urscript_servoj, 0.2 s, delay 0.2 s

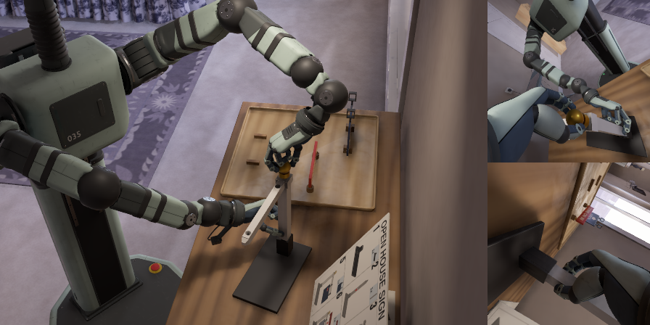R joints 81 -21 40 62 -19 24 -142, 503 278 835, 84 34 -42, -37 93 0, 19, tips 13 23 104, 20 55 106, 5 55 106, -9 36 47. L joints 131 28 16 69 10 -87 -134, 509 278 1048, 0 -1 -100, 51 86 -1, 26, tips 14 -19 104, 20 -58 105, 5 -58 105, -8 -36 47. Torso joints 737. Base. Camera 1237 -424 1918, -59 48 -65, 66 75 -5
servoj([1.4110, -0.3597, 0.7008, 1.0900, -0.3296, 0.4135, -2.4733]) # right
rq_move(195) # right
set_thumb([0.013, 0.023, 0.104]) # right
set_index([0.020, 0.055, 0.106]) # right
set_middle([0.005, 0.055, 0.106]) # right
set_ring([-0.009, 0.036, 0.047]) # right
servoj([2.2903, 0.4953, 0.2846, 1.2022, 0.1740, -1.5168, -2.3468]) # left
rq_move(174) # left
set_thumb([0.014, -0.019, 0.104]) # left
set_index([0.020, -0.058, 0.105]) # left
set_middle([0.005, -0.058, 0.105]) # left
set_ring([-0.008, -0.036, 0.047]) # left
set_torso([0.737])
set_base([0.000, 0.000, 0.0000])

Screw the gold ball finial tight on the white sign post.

servoj([1.4130, -0.3593, 0.7011, 1.0948, -0.3279, 0.4178, -2.4739]) # right
rq_move(243) # right
set_thumb([0.014, 0.039, 0.099]) # right
set_index([0.019, 0.045, 0.103]) # right
set_middle([0.004, 0.045, 0.102]) # right
servoj([2.3781, 0.6550, 0.3826, 1.3735, 0.3173, -1.2417, -2.0966]) # left
rq_move(159) # left
set_thumb([0.014, -0.016, 0.104]) # left
set_index([0.020, -0.061, 0.105]) # left
set_middle([0.005, -0.061, 0.105]) # left
set_ring([-0.008, -0.035, 0.048]) # left
set_base([0.000, 0.000, -0.0004])
